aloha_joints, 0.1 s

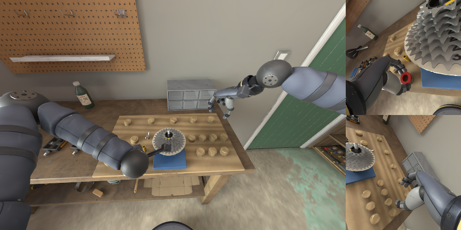R joints 109 58 -95 111 94 -60 15, 522 -179 226, 0 -1 -100, 76 65 -1, 47, tips 15 15 124, 24 78 125, 7 78 125, -10 41 66, -21 39 59. L joints 99 32 -120 140 51 -98 142, 383 151 46, 2 1 -100, -86 -50 -2, 34, tips 15 -20 124, 24 -69 125, 6 -69 125, -9 -41 58, -21 -40 53. Torso joints 704. Base. Camera 135 3 544, 75 3 -66, 3 -100 0
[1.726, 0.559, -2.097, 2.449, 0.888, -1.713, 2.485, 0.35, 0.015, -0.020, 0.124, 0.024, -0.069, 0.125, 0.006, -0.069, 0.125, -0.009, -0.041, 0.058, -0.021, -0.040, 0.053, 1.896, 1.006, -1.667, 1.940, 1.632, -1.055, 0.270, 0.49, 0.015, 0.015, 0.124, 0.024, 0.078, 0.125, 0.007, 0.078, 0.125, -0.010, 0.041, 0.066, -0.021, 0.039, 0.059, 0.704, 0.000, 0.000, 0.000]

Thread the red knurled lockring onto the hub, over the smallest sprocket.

[1.741, 0.566, -2.079, 2.458, 0.913, -1.720, 2.476, 0.20, 0.015, -0.029, 0.123, 0.024, -0.065, 0.125, 0.006, -0.064, 0.124, -0.010, -0.042, 0.057, -0.021, -0.041, 0.052, 1.896, 1.005, -1.667, 1.939, 1.632, -1.055, 0.270, 0.49, 0.015, 0.016, 0.124, 0.024, 0.078, 0.125, 0.006, 0.078, 0.125, -0.010, 0.041, 0.066, -0.022, 0.039, 0.059, 0.704, 0.000, 0.000, 0.000]
